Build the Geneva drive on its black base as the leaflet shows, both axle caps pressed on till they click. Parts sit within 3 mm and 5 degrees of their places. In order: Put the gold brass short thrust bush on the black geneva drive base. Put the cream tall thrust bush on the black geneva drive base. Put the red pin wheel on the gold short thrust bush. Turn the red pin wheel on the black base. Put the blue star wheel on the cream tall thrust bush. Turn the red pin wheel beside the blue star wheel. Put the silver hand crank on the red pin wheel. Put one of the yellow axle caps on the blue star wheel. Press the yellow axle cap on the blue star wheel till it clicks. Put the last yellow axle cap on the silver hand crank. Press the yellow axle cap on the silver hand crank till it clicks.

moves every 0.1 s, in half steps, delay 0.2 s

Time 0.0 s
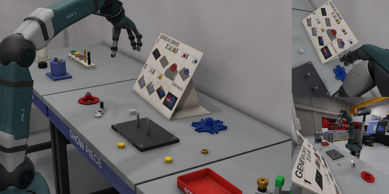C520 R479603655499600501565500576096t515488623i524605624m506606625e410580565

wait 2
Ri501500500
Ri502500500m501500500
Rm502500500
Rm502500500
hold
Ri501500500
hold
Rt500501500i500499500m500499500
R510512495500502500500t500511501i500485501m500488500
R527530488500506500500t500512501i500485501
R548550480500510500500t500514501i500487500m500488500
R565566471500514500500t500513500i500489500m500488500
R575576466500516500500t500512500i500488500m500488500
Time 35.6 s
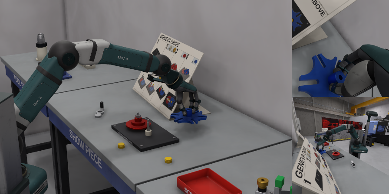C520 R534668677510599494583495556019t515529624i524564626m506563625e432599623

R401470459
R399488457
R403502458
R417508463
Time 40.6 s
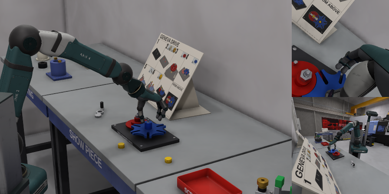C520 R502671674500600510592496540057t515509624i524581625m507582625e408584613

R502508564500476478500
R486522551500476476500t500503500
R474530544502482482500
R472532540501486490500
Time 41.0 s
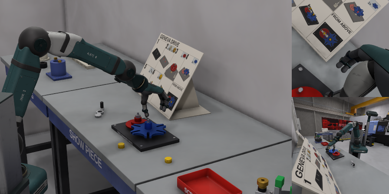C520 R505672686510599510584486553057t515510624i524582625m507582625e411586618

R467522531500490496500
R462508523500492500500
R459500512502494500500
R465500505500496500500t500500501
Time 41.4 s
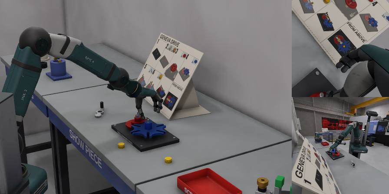C520 R499677693516598512577480560055t515512624i524582625m507582625e411587620

R482498502
R498494502
R506482503t501500500
R504474500
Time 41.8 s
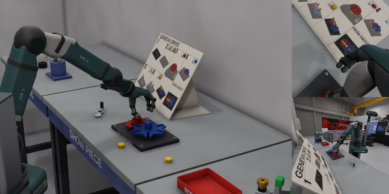C520 R494676694516598512576480562055t515512625i524582625m507582625e408585619

R502480500
R502490500
hold
hold
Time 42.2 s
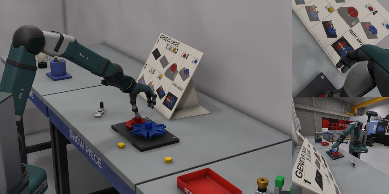C520 R494672695516598512576480562055t515512625i524582625m507582625e407585618

R489488511502498500500t500505500i500495501m500495501
R475478528502494498500
R455482552502486498500i500495500m500495500
R439496573502480496500t500504500i500495500m500496500
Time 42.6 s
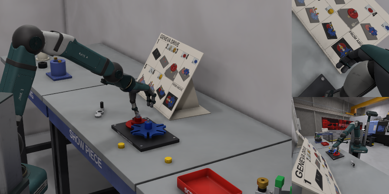C520 R493671696516598513575480563051t515514625i524580626m507580625e406585618

R430506586504478496500t500506499i499496499m500496499
R424506590504478496500t500502500i500498500m500498500
R424506592506478497500t500507499i499496499m500496499
R422506592506478497500t500499500i500501500m500501500
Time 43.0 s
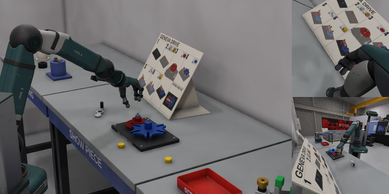C520 R481670711516597517566477572039t515520624i524574625m507574625e404585621

R424506592506478499500i500501500m500501500
R426504588504480498500
R437504575504484498500
R449502558504488498500
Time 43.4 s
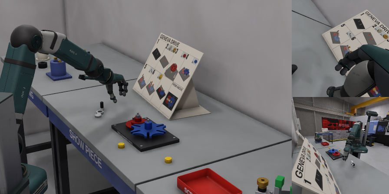C520 R467671729516596522553473580039t515520624i524574625m507574625e403586627

R469502533504492498500
hold
hold
hold
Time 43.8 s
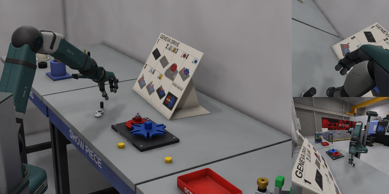C520 R458672739515596526547470583040t515520624i524574625m507574625e402588632

hold
R500522500
R500548500
R500562502
R496558502
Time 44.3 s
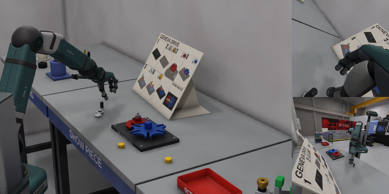C520 R458673739515595526547470583040t515520624i524574625m507574625e402588632

R480536502500496500500
R461514505500494500500
R450502502500492500500
R444502497500492500500
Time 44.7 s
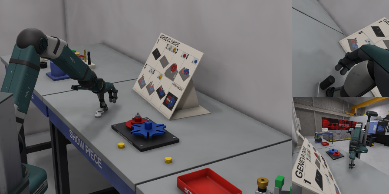C520 R456684739515595526545470584039t515520624i524574625m507574625e404591637

R445502489500492500500t500498501
R445502481500492500500
R454502478500494500500t501497501
R464498477500496502500t501496500
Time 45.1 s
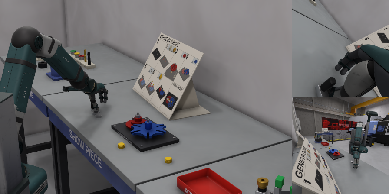C520 R446684739513595527541470586038t515521624i524574625m507574625e401589635

R479480486498498502500
R495460494496500502500t501496500
R502454478488502505500t500499500
R500460456477504510500t500501500
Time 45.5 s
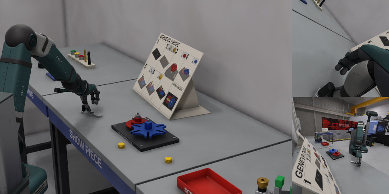C520 R439682734512596527538470587040t515519624i524574625m507574625e397586630

R497466442471504514500
R497472442471506514500
R499478448475504512500
R501482460479504510500
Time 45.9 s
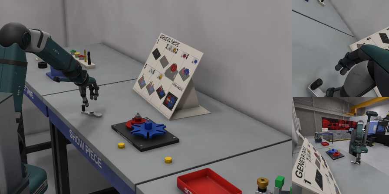C520 R438674727507599514541484590041t516518624i524574625m507574625e394583622

R502490478
R501498492
R500500498498500500500
hold
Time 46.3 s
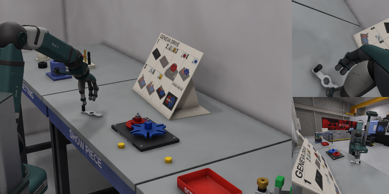C520 R438671718500600500544500590040t516519624i524574625m507574625e393582618

hold
R505518506t500497500i500504500m500504500
R509536513
R510554519
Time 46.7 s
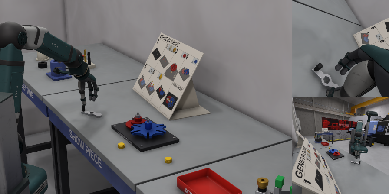C520 R438671717500600499544501590040t516519624i524574625m507574625e393582618

R509560517
R505556510
R504544504
R502524500t500499500
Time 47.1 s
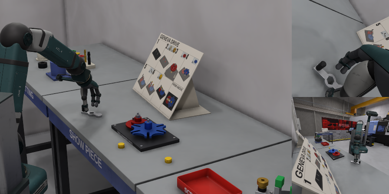C520 R440680721500600499544501590047t515516624i524578625m507578625e396584625

hold
hold
R500504500t500512500i500489500m500489500
hold
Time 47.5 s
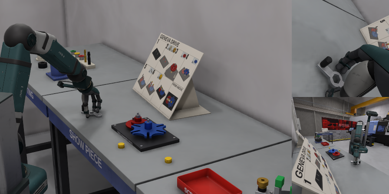C520 R440686721500600500544500590047t515516624i524578625m507578625e398585628

Rt500512500i500488500m500488500
Rt500511500i500488500m500488500
Ri500489500m500489500
Rt500506498i499500499m500500499
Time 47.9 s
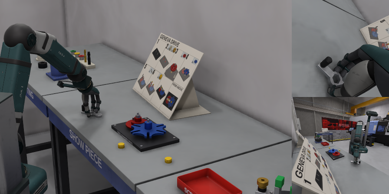C520 R440686721500600499544501590027t515524625i524567625m507566625e398585628

Rt501514496i498499498m499500498
Rt502519494i498496497m499498497
R509500491500502500500t502516495
R524488476500508500500t501517495i499490497m500492497
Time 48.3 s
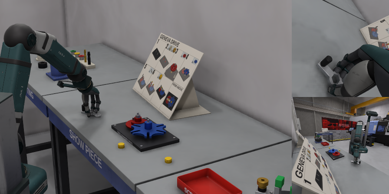C520 R440686721500600499544500590023t515527624i523566625m506564625e398585628

R544474458500512500500t501513497i499490498m500493498
R559460443500518500500t500510498i499491498m500494498
R568452432500520500500t501511497i499491498
R572450428500522500500t501514496
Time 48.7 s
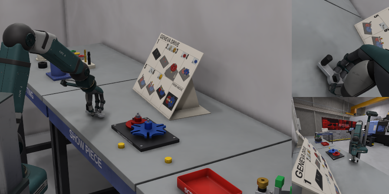C520 R446682716500600500550500587022t515528624i524566625m506564625e398584625

R575450426500522500500t501517496i499491498m500494498
R577450424498522500500t501517495i498490497
R579450425498522500500
R581450425498524500500m500493497
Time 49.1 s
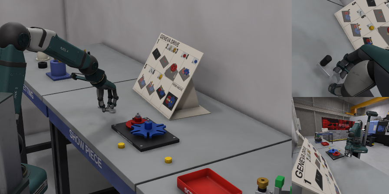C520 R460673702499600500563500578022t515528624i524566626m506564625e396582615

R584462429500524500500
R590482432500524500500
R587498441498520500500
R574506452498516500500
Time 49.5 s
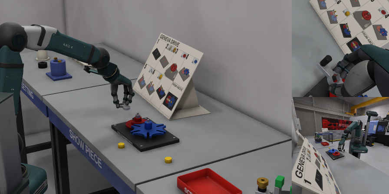C520 R475664688499600500575501566022t515528624i524566625m506564625e395581610

R551504466500510498500
R526502480500506498500
hold
hold
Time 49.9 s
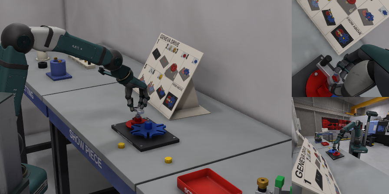C520 R488665680499600500581501558022t515528624i524566625m506564625e400582611

hold
hold
R502510498
R504518498
R504522498498498498500
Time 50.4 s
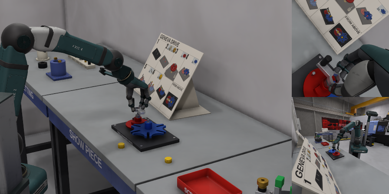C520 R489665679499600500581501558022t515528624i524566625m506563625e400582611

R500518500498496498500
R496514500
R498508500
R500504500
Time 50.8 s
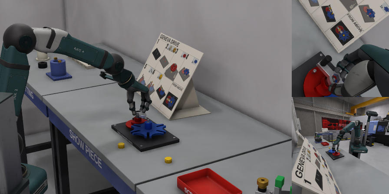C520 R489669679500600499581500559022t515528624i524566625m506563625e401582612

R502502502
R504502500
R502502498
R500504498
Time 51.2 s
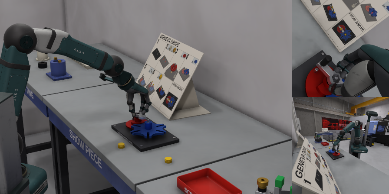C520 R489670679500600499580500559022t515528624i524565625m506563625e402582613

R500504500
R500508500
R500510500
hold
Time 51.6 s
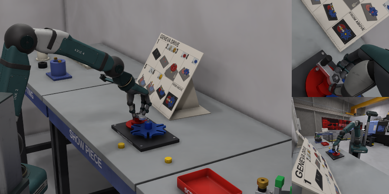C520 R489671679501600499580500559022t515528624i524565625m506563625e402583613

hold
hold
Rt501508498i499495499m500497499
Rt501500500i500499500m500499500
Rt500498500i500502500m500502500
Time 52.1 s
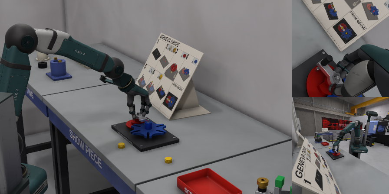C520 R489672679501600499580500559021t515528624i524565625m506563624e403583613

Rt500496500i500504500m500504500
Rt500493500i500509500m500510500
Rt500493500m500510500
R500500500t500496500i500504500
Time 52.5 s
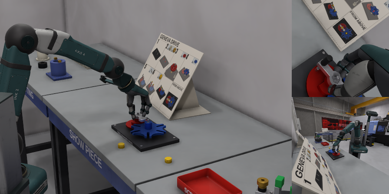C520 R489672679501600499580500559027t515525624i524567625m506565625e403583613

Rt500499500m500502501
R507490493500502500500
R520474478500508500500
R510466453504516502500
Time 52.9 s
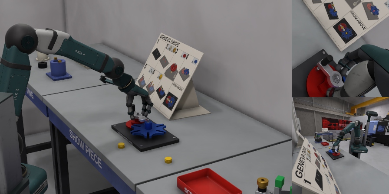C520 R489672679501600499580500559041t515519624i524574626m506575625e403583613

R480470428508524505500
R450484409512528505500
R438500400510530505500
R437512398508528505500
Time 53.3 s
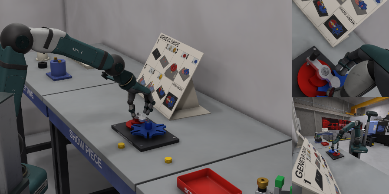C520 R488666668499600503587500549040t515519624i524574625m506574626e393580605

R438518400506526505500
R444518409506524505500
R454516424504522504500
R471512445502516502500
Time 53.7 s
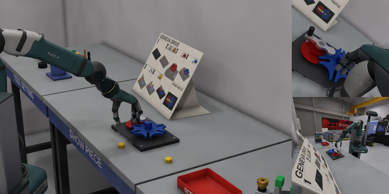C520 R477668651497600509594499533040t515519624i524574625m506574626e380580598

R486506471
hold
hold
hold
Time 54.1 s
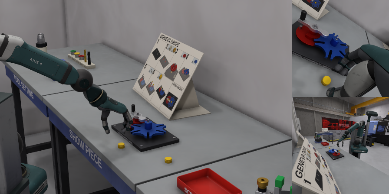C520 R469670640497599512597500522040t515519624i524574625m506574626e370581594

R500500500
R500504500
R506518503
R511534507500500500500
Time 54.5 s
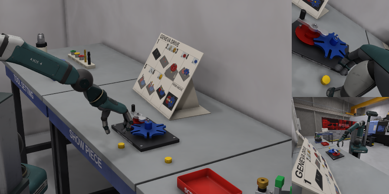C520 R470670640497599512597500522040t515519624i524574625m506574626e370581594

R515550511
R515558511500498500500
R509554509
R503542506
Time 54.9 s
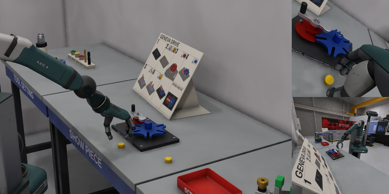C520 R472678641497599512597501523040t515519624i524574625m506574626e376580596

R500522502
hold
hold
Rt500506500i500494500m500493500
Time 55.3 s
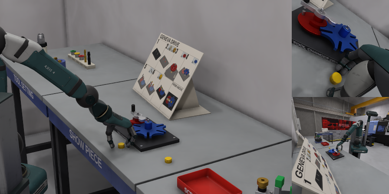C520 R473685643497599512597500523040t515519624i524574625m506574626e383579599

Rt500513500i500488500m500487500
Ri500487500m500487500
Rt500511500i500488500
Rt500501500i500496500
Rt501505498i499498498m500497498
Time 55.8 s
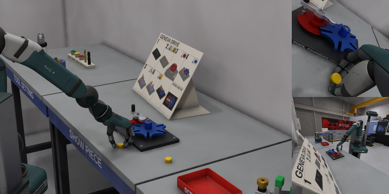C520 R473685642497599512597500523020t515529624i524564626m506563626e383579599

Rt502512496i498495497m500494497
Rt503518494i498493497m499493496
R500496502t502517495
R506478505i499491498m499492497
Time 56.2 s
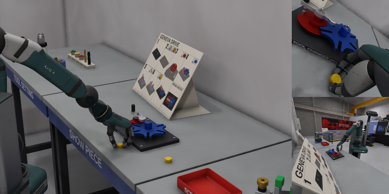C520 R473685642497599512597500523017t515529624i524562625m507561625e383579599

R513458511500498500500m500492497
R527438518
R540430528500498500500
R555432537500496500500
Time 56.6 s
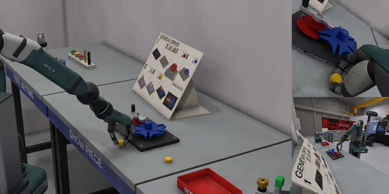C520 R474681643497599512597500524016t515530624i524562626m506561625e382579599

R566444546
R574462553500496500500
R571476556500496500500
R560490549500496500500
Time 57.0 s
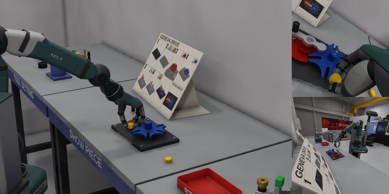C520 R484668650496599511597501526016t515530624i525561626m506561625e386579601

R547496540500496498500
R526500522
hold
hold
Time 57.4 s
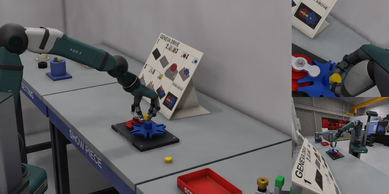C520 R497665660495599511596501529016t515530624i525561626m506561625e399581607

hold
R500502502
R500506502
R498510500
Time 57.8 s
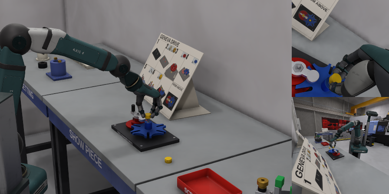C520 R498665661496599511596501529016t515530624i525561626m506561625e400581607

R498514500
R500514500
R502514500
R500512500
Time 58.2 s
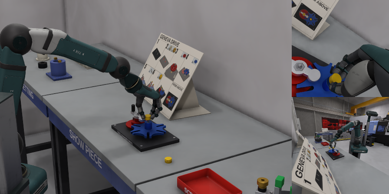C520 R498667661496599511596501529016t515530624i525561626m506561625e400581608

hold
hold
R500498500t501512496i498494497m500495498
Rt500504499i499498499m500498499
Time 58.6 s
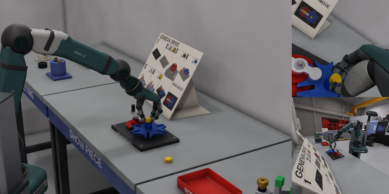C520 R498669661496599511596500529015t515530624i525561626m506560625e401582608

R500496500t500499500i500501500m500501500
R500494502t500497500i501503500m500503500
R502482502498498500500t500495500i500505500m500505500
R506472505496494498500t500491500i500510500m500510500
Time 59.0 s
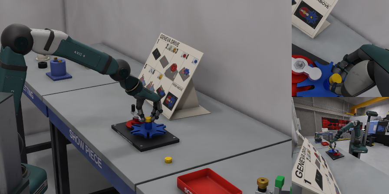C520 R498668661496599511596500529018t515529624i524562625m506561625e401582608

R515476509493488493500t500495500i499507500
R523490514491482489500m500505500
R525500516489480489500
R521502514491482491500
